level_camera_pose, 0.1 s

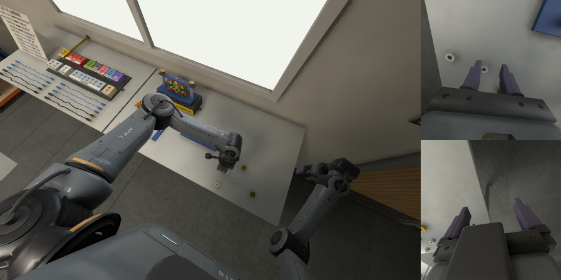R 510 749 90, 0 100 0, 89 0 -46, 94. L 73 782 147, 0 100 0, 45 0 89, 39. Base. Head 28 69. Camera 850, 0 93 36, 100 0 0
R627687273500600500589500454094 L518695287500600500545500589039 B500500500 E500500

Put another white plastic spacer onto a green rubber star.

L522700281500600500545500589039
